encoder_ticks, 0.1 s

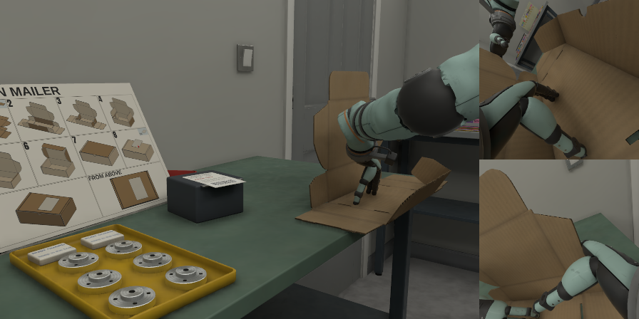R joints 43 53 -56 94 60 -13 93, 551 -107 126, 10 92 -37, 98 -15 -12, 80, tips 13 -7 104, 18 85 106, 4 85 105. L joints 55 33 -61 76 95 -54 -33, 518 48 12, 18 0 -98, -10 99 -2, 81, tips 13 11 102, 18 -89 104, 4 -91 105. Torso joints 317. Base. Camera 68 985 276, 65 -74 -18, -75 -66 0
2540,2647,1413,3117,2728,1896,3108,80,13,-7,104,18,85,106,4,85,105,2668,2426,1357,2910,3131,1438,1668,81,13,11,102,18,-89,104,4,-91,105,317,0,0,2048

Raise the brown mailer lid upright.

2494,2595,1454,3086,2601,1926,3035,81,13,-10,104,18,93,103,3,90,105,2660,2417,1360,2893,3140,1444,1643,73,13,5,104,18,-89,104,5,-91,105,316,0,0,2048
